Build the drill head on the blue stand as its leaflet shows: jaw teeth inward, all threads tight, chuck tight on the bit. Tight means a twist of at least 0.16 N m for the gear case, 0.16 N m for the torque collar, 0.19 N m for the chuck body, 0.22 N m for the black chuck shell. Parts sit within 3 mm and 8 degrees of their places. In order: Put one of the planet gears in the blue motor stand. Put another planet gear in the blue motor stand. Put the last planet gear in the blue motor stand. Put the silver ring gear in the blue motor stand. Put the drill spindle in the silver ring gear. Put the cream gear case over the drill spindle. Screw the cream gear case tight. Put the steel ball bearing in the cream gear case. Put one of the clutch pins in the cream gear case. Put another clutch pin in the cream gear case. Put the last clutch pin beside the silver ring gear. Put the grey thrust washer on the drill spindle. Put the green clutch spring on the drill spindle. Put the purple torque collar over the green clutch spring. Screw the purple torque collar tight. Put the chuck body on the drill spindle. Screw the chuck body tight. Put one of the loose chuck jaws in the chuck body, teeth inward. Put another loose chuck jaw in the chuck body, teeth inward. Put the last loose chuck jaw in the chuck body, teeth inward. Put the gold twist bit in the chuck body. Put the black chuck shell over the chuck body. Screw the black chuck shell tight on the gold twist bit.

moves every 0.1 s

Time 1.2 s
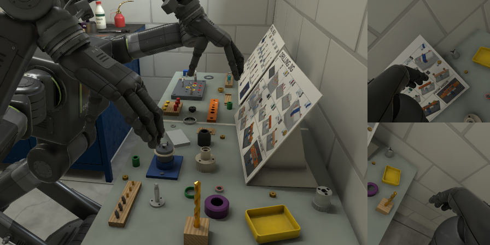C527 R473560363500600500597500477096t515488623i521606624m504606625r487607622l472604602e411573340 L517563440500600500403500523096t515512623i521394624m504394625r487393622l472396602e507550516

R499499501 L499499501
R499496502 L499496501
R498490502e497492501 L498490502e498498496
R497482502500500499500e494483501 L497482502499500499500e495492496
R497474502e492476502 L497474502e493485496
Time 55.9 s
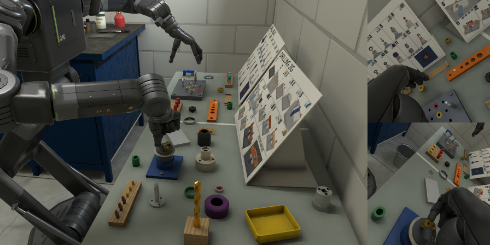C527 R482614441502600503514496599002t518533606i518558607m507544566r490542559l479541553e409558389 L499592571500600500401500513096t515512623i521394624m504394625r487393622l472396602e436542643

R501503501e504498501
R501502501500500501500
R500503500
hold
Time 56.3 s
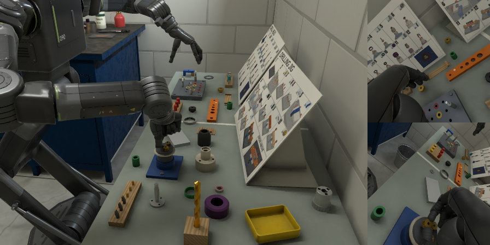C527 R482615442501600503513497599002t518533606i518558607m507544566r490542559l479541553e410558389 L499592571500600500401500513096t515512623i521394624m504394625r487393622l472396602e436542643

R499502500
R499502500
R499503500
R500504500
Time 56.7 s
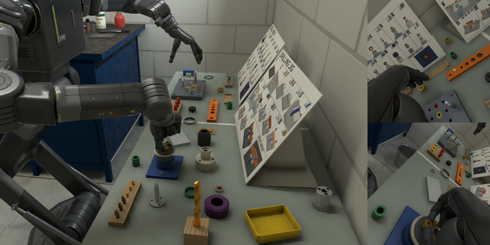C527 R482616442501600503513497599003t518533606i518558607m507544566r490542559l479541553e410558390 L499592571500600500401500513096t515512623i521394624m504394625r487393622l472396602e436542643

R500505500
R499505500
R499503500
hold
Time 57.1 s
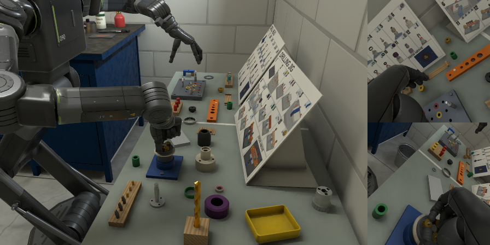C527 R482618442501600503513497599003t518533606i518558607m507544566r490542559l479541553e410559390 L499592571500600500401500513096t515512623i521394624m504394625r487393622l472396602e436542643

hold
hold
Ri500498499
Rt500501500i500499500
Rt500499500i500501500
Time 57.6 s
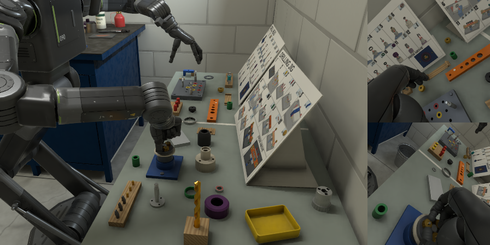C527 R482618442501600503513497599003t518533607i518559608m507544566r490542559l479541553e410559390 L499592571500600500401500513096t515512623i521394624m504394625r487393622l472396602e436542643

Rt500498501i500502500
Rt500497500i500502499
Rt500497501i500503500
Rt500496500i499505500m500500503r500500502l500500502
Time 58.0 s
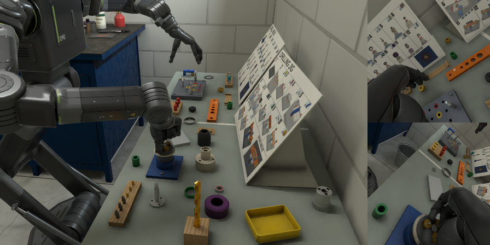C527 R482618442501600503513497599008t518530607i518562607m507544566r490542559l479541553e410559390 L499592571500600500401500513096t515512623i521394624m504394625r487393622l472396602e436542643

Rt500498499m500499505r500500503l500499504
Rt500499499m500500506r500500504
Rl500499504
R500493502m500500503r500500502
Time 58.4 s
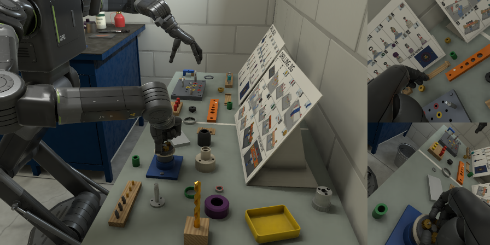C527 R482618442501600503513497599011t518528606i517565608m507544573r490542563l478540558e410559390 L499592571500600500401500513096t515512623i521394624m504394625r487393622l472396602e436542643

R502479507500499500500r500500502
R506473521500497500500
R512480542500495500500l501500501
R517494560500493500500r500499501
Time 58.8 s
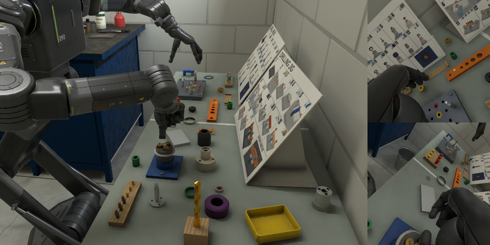C527 R485611452501600503509497600011t518528606i517565608m507543574r490542564l479539559e415559392 L499592571500600500401500513096t515512623i521394624m504394625r487393622l472396602e436542643

R520502568500492500500e546512533
R521505569499491500500r500499501e547510538
R520506568499491500500e546509543
R519506568500491500500e543509548
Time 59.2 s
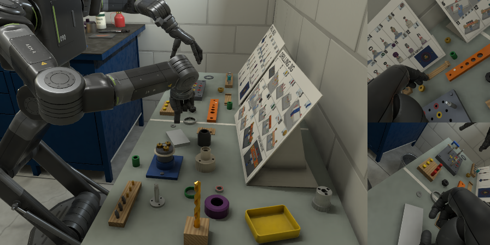C527 R493613478500600502497498600011t518528606i517565608m507543574r490540566l479539560e433563406 L500592571500600500401500513096t515512623i521394624m504394625r487393622l472396602e436542643

R519506567500491499500e540507552
R518507568500491499500e538505557
R519508567500492499500
R516511559500493500500
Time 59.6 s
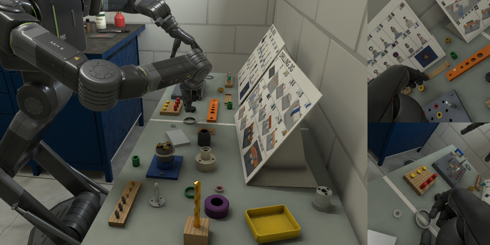C527 R501616504499600502486498599011t518528606i517565608m507543574r490540566l479539560e448565427 L500592571500600500401500513096t515512623i521394624m504394625r487393622l472396602e436542643

R512515545500495499500
R507515527500497499500
R503510510
R500503502
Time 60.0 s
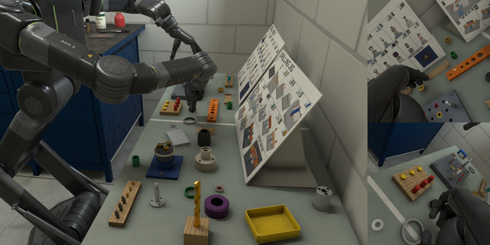C527 R504621514499600502482498598011t518528606i517565608m507543574r490540566l479539560e453567442 L499592571500600500401500513096t515512623i521394624m504394625r487393622l472396602e436542643

hold
hold
hold
Rt500498503i499504505
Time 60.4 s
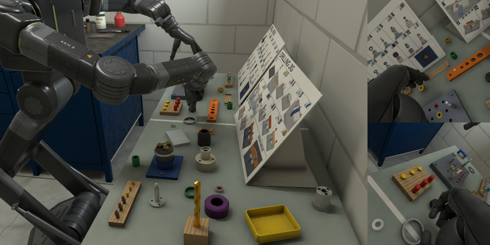C527 R504621514499600502482498598011t518528606i517565608m507543574r490540566l479539560e452567441 L499592571500600500401500513096t515512623i521394624m504394625r487393622l472396602e436542643

Rt500489513i497515514
Rt501477518i497530517
Rt501468514i499532510
Rt500471504i501520502
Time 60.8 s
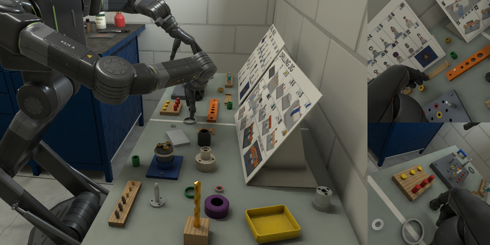C527 R504621514499600502482498598056t519500625i514600625m507543574r490540566l479539560e452567441 L499592571500600500401500513096t515512623i521394624m504394625r487393622l472396602e436542643

Rt497483499i501510498
Rt497492498
hold
hold
R497502499t499502501i500498501
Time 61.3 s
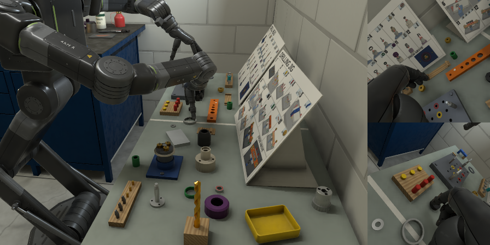C527 R504621514499600502482498598071t516488623i515605624m507543574r490540566l479539560e452567441 L499592571500600500401500513096t515512623i521394624m504394625r487393622l472396602e436542643

R496506499t499508501i500493501
R496510499t499512501i500489501
R498511499t500513501i500488501
R499511499
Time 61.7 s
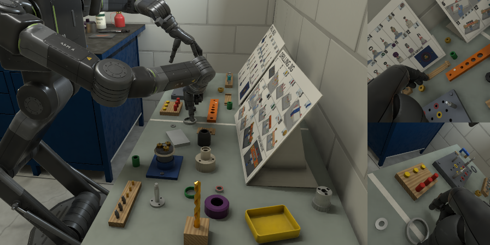C527 R503625514499600502482498598051t515502627i515592626m507543574r490540566l479539560e452569442 L499592571500600500401500513096t515512623i521394624m504394625r487393622l472396602e436542643

R499512499i500492499
R499513499t500503498i500498499
R499514499t500501499i500497499
R499509499t500503500i500499500
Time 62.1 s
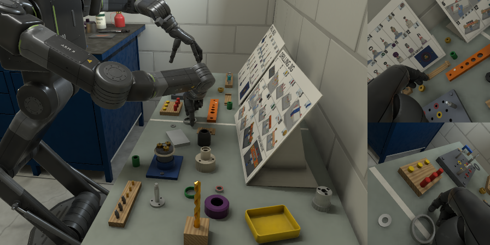C527 R503631514499600502482498598045t515505624i515587625m507543574r490540566l479539560e451571443 L499592571500600500401500513096t515512623i521394624m504394625r487393622l472396602e436542643

Ri500495500
R499500499t500507500i500492500m500500499r500500499l500500499
Rt499500500i500499500m499500500r500500501l500499500
Rt500501500i500503501
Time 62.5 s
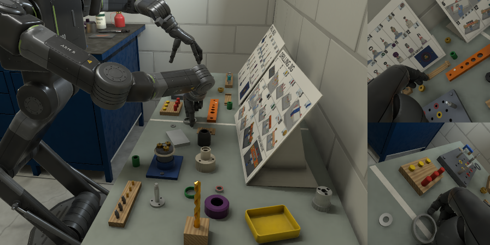C527 R503631514499600502482498598039t515509625i515582625m506543573r490540566l479539559e451572443 L499592571500600500401500513096t515512623i521394624m504394625r487393622l472396602e436542643

Rt500503500i500495500m500500501
Ri500495500
Rt500504500i500496500
Rt500504500i500495500l500501500
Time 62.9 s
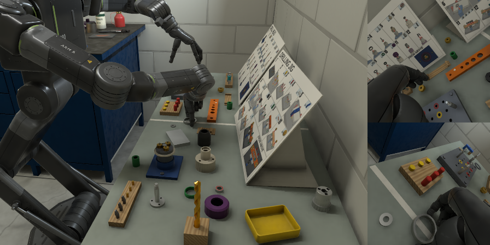C527 R503631514499600502482498598035t515511625i515579626m506543574r490540566l479538560e451572443 L499592571500600500401500513096t515512623i521394624m504394625r487393622l472396602e436542643

Rt500504500
R499499500t500504500i500495500
Rt500505500i500498500
Rt500503500i500496500r500500499
Rt501508499i501492498m500500498r500500497l500500498
Rt501512498i502487497m500500497
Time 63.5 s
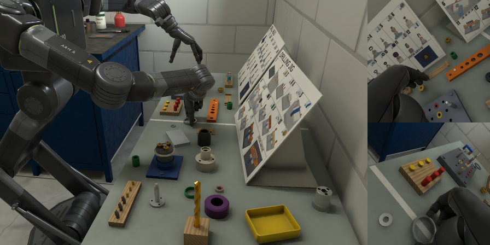C527 R503631514499600502482498598031t515513625i515574626m506543574r490540565l479539559e451572444 L499592571500600500401500513096t515512623i521394624m504394625r487393622l472396602e436542643

Rm500500497r500500497l501500497
Rt501514498i501488498m500500497r500500497
Rm500500497l501501498
Rm500500497r500500497l500500498
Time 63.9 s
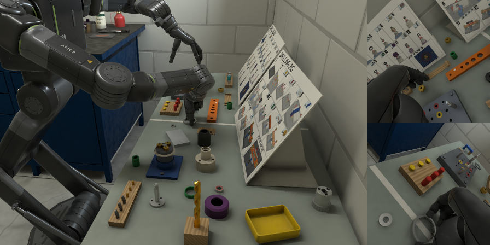C527 R503631514499600502482498598029t515514624i515573625m506543570r491540562l479540556e451572444 L499592571500600500401500513096t515512623i521394624m504394625r487393622l472396602e436542643

hold
R499496499m500500497r500500497l500500498
R499483498e503491493
R498468495500501500500m500500497r499501497l500501498e504485485
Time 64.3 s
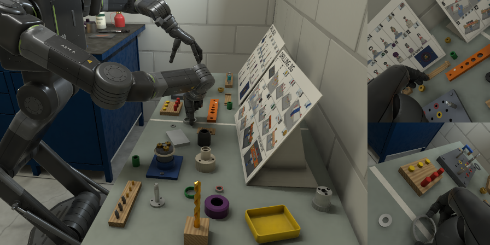C527 R503630514499600502482498598029t515514624i515574625m506544566r491540559l479540554e451571443 L499592571500600500401500513096t515512623i521394624m504394625r487393622l472396602e436542643

R495457482500503499500e500482470
R490455467500505500500m500501498l500501498
R487462451500507500500
R484472442500507500500m500501498r500501499l500501499
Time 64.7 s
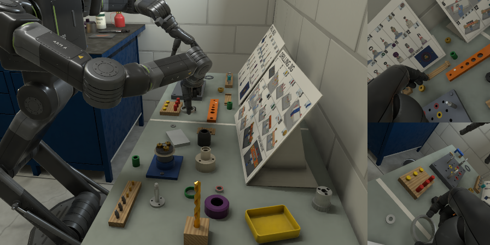C527 R500614503500600502488498599030t515514624i515574625m506544564r490541557l478541552e448565428 L499592571500600500401500513096t515512623i521394624m504394625r487393622l472396602e436542643

R483482437500508500500
R482487436500508501500e467491450
R483489436500508501500r500502499e465489453
R483489435500508501500e463488457
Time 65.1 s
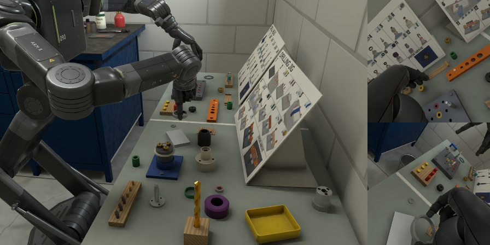C527 R494608479501600502499498600030t515514624i515574625m506545563r490542556l478542551e436561408 L499592571500600500401500513096t515512623i521394624m504394625r487393622l472396602e435542643

R483490435500507500500e460489461
R482489436500507500500e460488465
R482492437500507500500e460487469
R484496440500506501500
